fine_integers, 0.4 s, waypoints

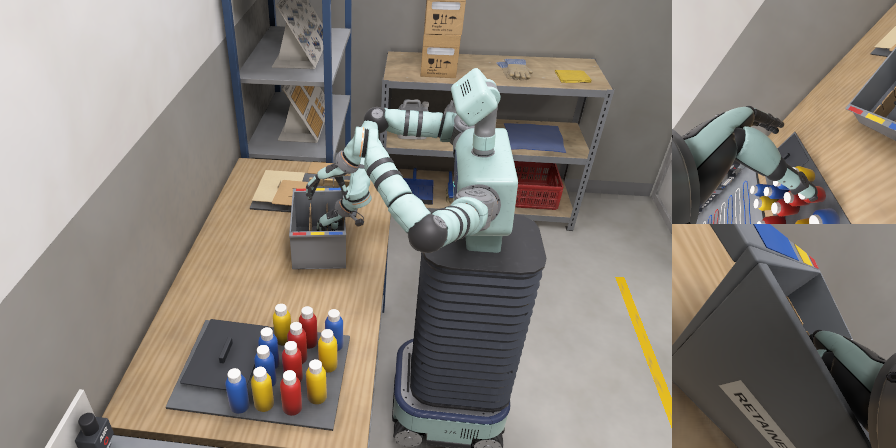R 499 13 78, 7 -15 -99, 97 23 4, 1, tips 12 32 105, 18 47 106, 3 46 106. L 450 273 422, 0 0 -100, -100 0 0, 81, tips 13 10 103, 18 -89 104, 3 -90 105. Base. Camera 246 1574 1307, 11 -79 -60, -99 -13 -1
49880,1346,7815,18533,23441,-1079,140,1214,3202,10465,1794,4653,10579,315,4551,10569,44985,27335,42239,22199,-22194,57,8060,1269,1031,10332,1783,-8903,10426,343,-8952,10525,0,0,0

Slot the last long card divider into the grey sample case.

49862,1336,7798,18535,23438,-1080,1256,1210,2659,10463,1790,5189,10572,323,5190,10559,44985,27331,42235,22196,-22192,61,8060,1269,1031,10332,1783,-8903,10426,343,-8952,10525,7,1,1
